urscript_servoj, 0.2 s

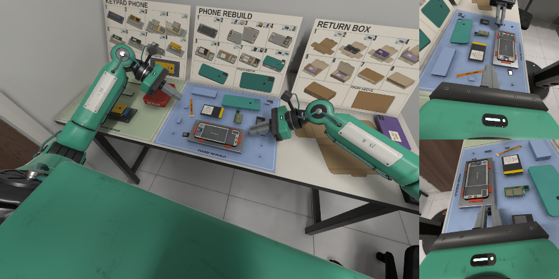R joints 61 35 -74 98 -73 53 -53, 549 13 36, -13 80 -59, 99 16 0, 11. L joints 25 45 -6 99 -78 93 -59, 558 308 99, 6 -82 -57, -100 -8 0, 0. Torso joints 555. Base. Camera 123 26 534, 54 20 -81, 34 -94 0
servoj([1.0695, 0.6103, -1.2903, 1.7181, -1.2782, 0.9234, -0.9262]) # right
rq_move(228) # right
servoj([0.4389, 0.7871, -0.1051, 1.7294, -1.3653, 1.6201, -1.0372]) # left
rq_move(255) # left
set_torso([0.555])
set_base([0.000, 0.000, 0.0000])

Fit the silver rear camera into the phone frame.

servoj([1.1099, 0.5978, -1.3046, 1.7776, -1.3376, 0.8818, -0.7849]) # right
rq_move(232) # right
rq_move(254) # left
set_base([0.000, 0.000, -0.0001])
